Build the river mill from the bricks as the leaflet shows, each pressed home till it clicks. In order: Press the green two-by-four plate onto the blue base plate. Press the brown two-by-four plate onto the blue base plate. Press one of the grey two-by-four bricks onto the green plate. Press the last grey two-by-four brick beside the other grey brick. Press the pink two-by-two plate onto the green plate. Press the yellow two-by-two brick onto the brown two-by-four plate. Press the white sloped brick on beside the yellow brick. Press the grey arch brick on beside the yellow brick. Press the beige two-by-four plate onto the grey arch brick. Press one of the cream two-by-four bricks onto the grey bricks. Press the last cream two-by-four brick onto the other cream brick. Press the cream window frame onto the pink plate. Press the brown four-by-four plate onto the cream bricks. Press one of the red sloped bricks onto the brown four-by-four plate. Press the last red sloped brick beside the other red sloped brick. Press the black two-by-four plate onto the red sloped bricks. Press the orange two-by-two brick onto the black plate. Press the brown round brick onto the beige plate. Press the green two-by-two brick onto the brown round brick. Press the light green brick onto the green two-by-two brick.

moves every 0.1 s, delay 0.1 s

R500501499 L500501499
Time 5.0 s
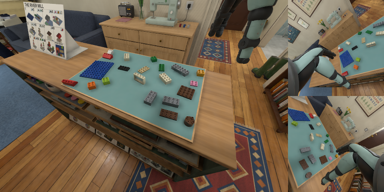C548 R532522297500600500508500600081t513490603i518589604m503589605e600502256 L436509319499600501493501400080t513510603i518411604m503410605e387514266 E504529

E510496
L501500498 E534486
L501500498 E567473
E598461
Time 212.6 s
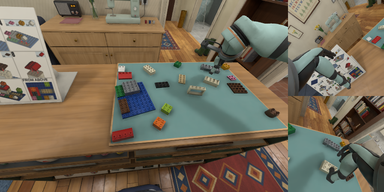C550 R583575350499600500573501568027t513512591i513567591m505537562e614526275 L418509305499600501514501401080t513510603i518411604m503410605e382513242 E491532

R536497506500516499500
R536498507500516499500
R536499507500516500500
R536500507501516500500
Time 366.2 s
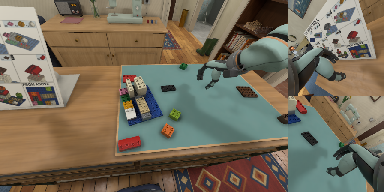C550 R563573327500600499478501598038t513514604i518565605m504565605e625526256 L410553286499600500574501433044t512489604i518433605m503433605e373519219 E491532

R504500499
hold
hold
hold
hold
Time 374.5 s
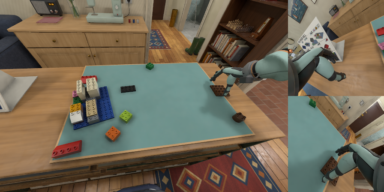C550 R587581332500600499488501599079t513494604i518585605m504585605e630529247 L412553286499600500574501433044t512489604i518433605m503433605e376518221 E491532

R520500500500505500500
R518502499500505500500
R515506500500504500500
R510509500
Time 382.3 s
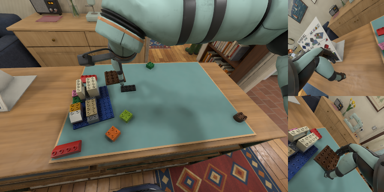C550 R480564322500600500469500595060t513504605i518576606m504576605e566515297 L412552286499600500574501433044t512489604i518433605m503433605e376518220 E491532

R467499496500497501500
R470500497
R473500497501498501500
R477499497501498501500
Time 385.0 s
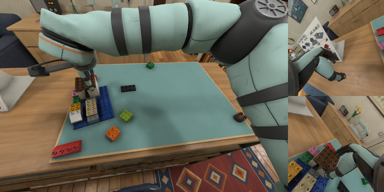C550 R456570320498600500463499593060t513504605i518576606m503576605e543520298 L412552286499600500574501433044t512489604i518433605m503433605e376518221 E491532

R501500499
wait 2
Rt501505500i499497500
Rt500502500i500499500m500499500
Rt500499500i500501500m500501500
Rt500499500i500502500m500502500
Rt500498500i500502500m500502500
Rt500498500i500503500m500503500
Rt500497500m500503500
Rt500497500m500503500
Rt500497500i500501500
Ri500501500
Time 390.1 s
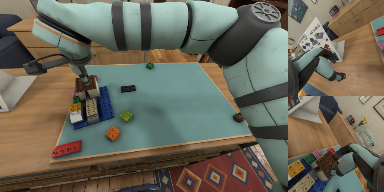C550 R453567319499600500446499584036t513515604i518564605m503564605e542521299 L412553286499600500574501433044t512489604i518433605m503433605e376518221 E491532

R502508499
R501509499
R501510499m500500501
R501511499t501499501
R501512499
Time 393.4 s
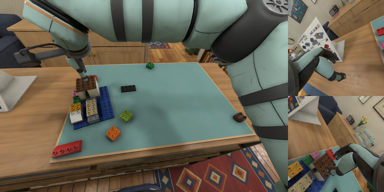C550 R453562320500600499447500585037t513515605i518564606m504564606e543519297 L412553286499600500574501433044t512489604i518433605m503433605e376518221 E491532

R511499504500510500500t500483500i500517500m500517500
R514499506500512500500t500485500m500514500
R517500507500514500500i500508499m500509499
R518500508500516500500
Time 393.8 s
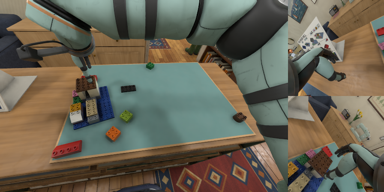C550 R457561322499600499459500591070t513498605i518581606m504581606e544517297 L412553286499600500574501433044t512489604i518433605m503433605e376518221 E491532

R518499509500517500500i500502500
R519499509500517499500
R519499508500517499500
R519499508500517500500
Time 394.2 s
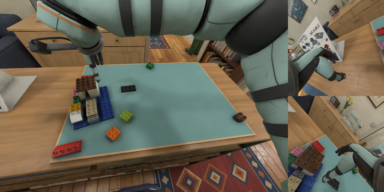C550 R464561325499600499480501598078t513494605i518585605m504585605e546514296 L412553286499600500574501433044t512489604i518433605m503433605e376518221 E491532

R519499508500517500500
R519499509500517500500
R518499509500516499500
R518499508500516499500
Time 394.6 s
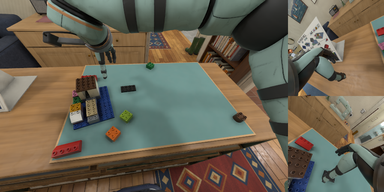C550 R472561330499600499510501600078t513494605i518585606m504585605e547512295 L412553286499600500574501433044t512489604i518433605m503433605e376518221 E491532

R518500508501517500500
R518500508501517500500
R519499507500517500500e492502500
R519499507500517500500
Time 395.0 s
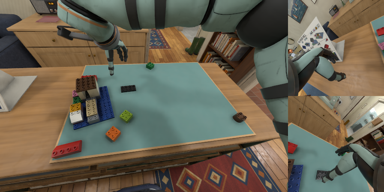C550 R480561334499600500534500594078t513494605i518585606m504585605e547510294 L412553286499600500574501433044t512489604i518433605m503433605e376518221 E491532

R519500508500516499500
R519501509500516499500
R518500508500517500500
R518499507500517500500
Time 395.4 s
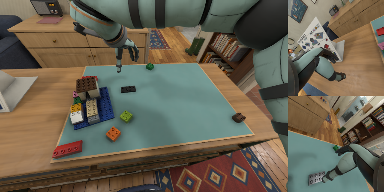C550 R487562339499600500557501582078t513494605i518585606m504585605e547511295 L412554287499600500574501433044t512489604i518433605m503433605e376518221 E491532

R519499508500516500500
R518500508500517500500
R518500508500517499500
R518499508501516499500
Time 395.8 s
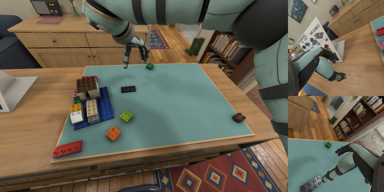C550 R495562343499600499576501564078t513494605i518585606m504585605e546511295 L412553287499600500574501433044t512489604i518433605m503433605e376518221 E491532

R518498508501516500500
R519498508500517500500
R519499507500517500500
R519500507500516500500
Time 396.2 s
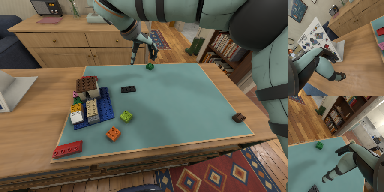C550 R502562347499600500590501543078t513494605i518585606m504585605e545511295 L412553287499600500574501433044t512489604i518433605m503433605e376518221 E491532

R518500507500516500500
R517500507501516499500
R515501506501514499500
R514503505500512500500
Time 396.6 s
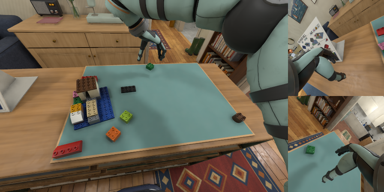C550 R509562351499600500598500519078t513494605i518585606m504585605e543513295 L412553286499600500574501433044t512489604i518433605m503433605e376518221 E491532

R513505504500511500500
R511508503500509500500
R509509501500506500500
R507508500500504500500
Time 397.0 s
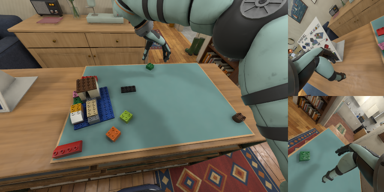C550 R514564354499600500600501502078t513494605i518585606m504585605e542517296 L412553286499600500574501433044t512489604i518433605m503433605e376518221 E491532

R505505499500503500500
R503502499
hold
R502500498
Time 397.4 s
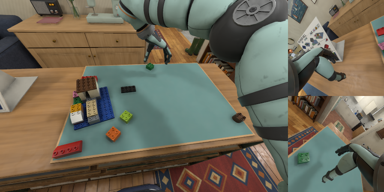C550 R515567354499600500600501498078t513494605i518585606m504585605e542518297 L412553286499600500574501433044t512489604i518433605m503433605e376518221 E491532

hold
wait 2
R502500497
hold
hold
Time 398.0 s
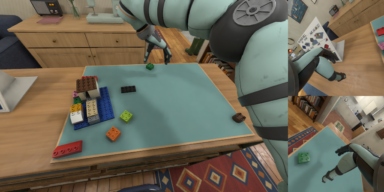C550 R515567354499600500600501498078t513494605i518585606m504585605e542518297 L412553286499600500574501433044t512489604i518433605m503433605e376518221 E491532

hold
B500503502
B500514508
R501499497 B499529516
R495497496501500499500 B498542523
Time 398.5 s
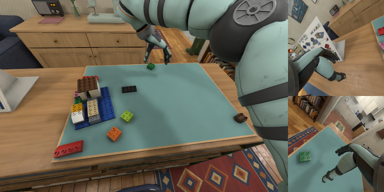C550 R514567354499600500600501498078t513494605i518585606m504585605e539518296 L411553286498600500574501433044t512489604i518433605m503433605e373518220 E491532

B497552528
B497559531
B497559532
B497554530
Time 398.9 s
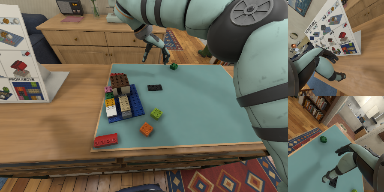C550 R513567353500600501600500498078t513494605i518585606m504585605e539518296 L410553286499600500574501433044t512489604i518433605m503433605e373519219 E491532

B498546526
B499534519
B499519511
hold
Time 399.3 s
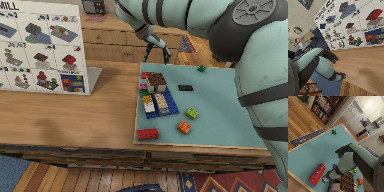C550 R515566354500600501600500498078t513494605i518585606m504585605e541518297 L411554286500600500574500432044t512489604i518433605m503433605e376519220 E491532

hold
hold
hold
hold
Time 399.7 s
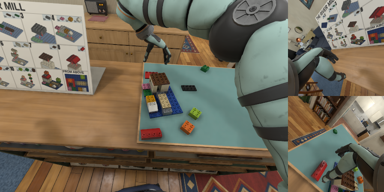C550 R514567354499600500600501498078t513494605i518585606m504585605e538518296 L411553286499600500574501432044t512489604i518433605m503433605e373519219 E491532

hold
hold
hold
R501502498 L502498499
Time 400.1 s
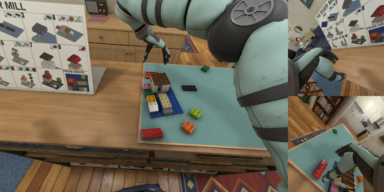C550 R514567353500600501600500498078t513494605i518585606m504585605e539518296 L410553286499600500574501433044t512489604i518433605m503433605e374519219 E491532

R499505498
R499509499
R500513499
R500517498500501500500
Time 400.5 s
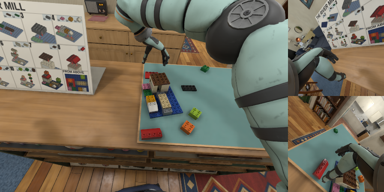C550 R513569354500600501600500498078t513494605i518585606m504585605e539519297 L410553286499600500574501433044t512489604i518433605m503433605e374519219 E491532

R499519497
R500519497
R501517498
R501514499
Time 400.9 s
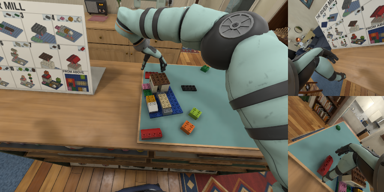C550 R512577353500600500600500497078t513494605i518585606m504585605e539524299 L410553286499600500574501433044t512489604i518433605m503433605e373519219 E491532

R501511499
R501509498
R501507498
hold
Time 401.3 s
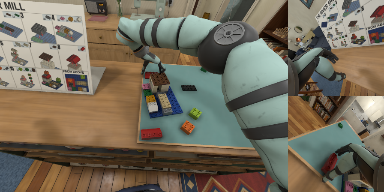C550 R512583353500600501600500497078t513494605i518585606m504585605e540527300 L410553286499600500574501433044t512489604i518433605m503433605e374519219 E491532

R502500499
hold
R501499498
hold
hold
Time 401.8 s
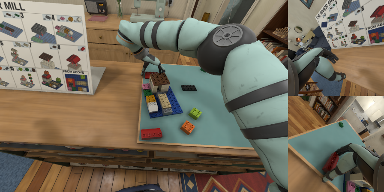C550 R512585353500600501600500497078t513494605i518585606m504585605e540528300 L410553286499600500574501433044t512489604i518433605m503433605e373519219 E491532

hold
hold
R501498499
hold
R501498499
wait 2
R502499499
R503500500
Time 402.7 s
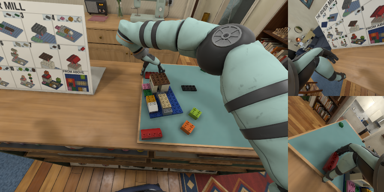C550 R512585353500600501600500497078t513494605i518585606m504585605e539528300 L410553286499600500574501433044t512489604i518433605m503433605e374519219 E491532

hold
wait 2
Rt500505500i500495500m500494500
Rt500511500i500490500m500488500
Rt500511500i500489500m500487501
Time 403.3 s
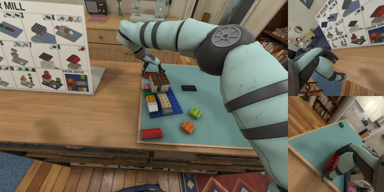C550 R512585353500600501600500497076t513495605i518583606m504584605e540528300 L410553286499600500574501433044t512489604i518433605m503433605e374519219 E491532

Rt500510499i500491499m500495500
Rt500499500i500502500
Rt500504500i499500500
Rt500509501i500497501m500497500
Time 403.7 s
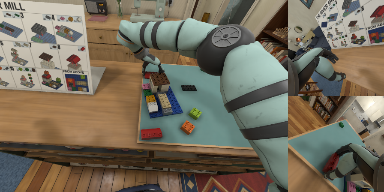C550 R512585353500600501600500497061t513502604i518575605m504575605e540528300 L410553286499600500574501433044t512489604i518433605m503433605e374519219 E491532

Rt500513501i500493501m500496500
Ri500493500
Rt500512500i500492500m500493500
hold
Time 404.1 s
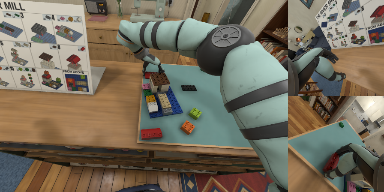C550 R512585353500600501600500497060t513504605i518575606m504576605e540528300 L410553286499600500574501433044t512489604i518433605m503433605e374519219 E491532

hold
R502494498m500494499
R501488498
R501481498
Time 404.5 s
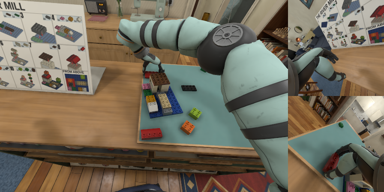C550 R512584353500600500600500497059t513503605i518575606m504575605e540527300 L410553286499600500574501433044t512489604i518433605m503433605e374519219 E491532

R502475499
R503467499
R503461497
R504463488500497500500
